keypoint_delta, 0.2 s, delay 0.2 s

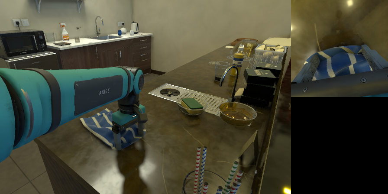R -56 411 502, -1 100 0, -69 0 -72, 97. Camera 424, 0 44 90, 100 0 0

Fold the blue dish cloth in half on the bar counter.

R501465502491501490510500508
